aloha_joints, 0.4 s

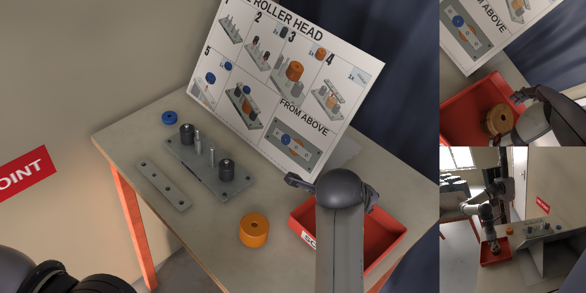R joints 147 106 47 111 -122 -78 40, 427 -458 65, 0 0 -100, 85 -52 0, 69, tips 13 -2 105, 20 80 106, 5 80 105, -8 33 55. Torso joints 667. Base. Camera -60 -356 747, 64 19 -75, 28 -96 0
[2.561, 1.850, 0.829, 1.936, -2.129, -1.361, 0.694, 0.86, 0.013, -0.002, 0.105, 0.020, 0.080, 0.106, 0.005, 0.080, 0.105, -0.008, 0.033, 0.055, 0.667, 0.000, 0.000, 0.000]

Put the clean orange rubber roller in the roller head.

[2.544, 1.938, 0.903, 2.143, -2.028, -1.407, 0.529, 0.86, 0.013, -0.002, 0.104, 0.020, 0.080, 0.106, 0.005, 0.081, 0.105, -0.008, 0.033, 0.056, 0.667, 0.000, 0.000, 0.000]
